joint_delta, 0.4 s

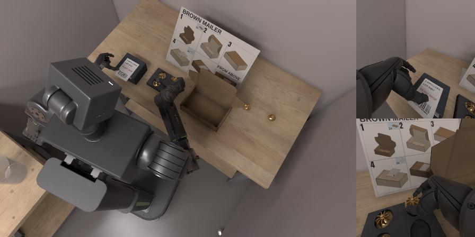R joints 9 11 -45 101 -29 -63 114, 505 -16 64, 49 50 -72, 72 -70 0, 16, tips 14 19 105, 13 56 105, 6 38 53, -9 36 47, -18 35 43. L joints -24 28 3 137 5 -59 85, 421 261 161, 52 -46 -72, -67 -74 0, 43, tips 12 -2 105, 13 -77 106, 6 -37 62, -8 -34 55, -18 -33 50. Torso joints 856. Base. Camera -21 -294 1200, 29 15 -95, 43 -90 -1

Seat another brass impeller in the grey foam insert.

R503505496498504502503485t501512498i502488497m500500500r500499500l500500500 L500500500500500500500499t500500500i500501500m500500500r500501499l500500499 B500500500
